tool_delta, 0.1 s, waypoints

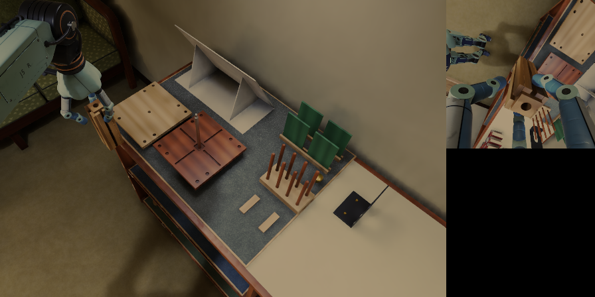R -311 615 518, 0 100 1, 73 -1 69, 46, tips 0 -32 147, 27 12 151, -28 12 152. Base. Camera 1876, 0 83 56, 100 0 0

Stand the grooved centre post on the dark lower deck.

R498506502500500500486t500501499i487498497m514497497 B558490500
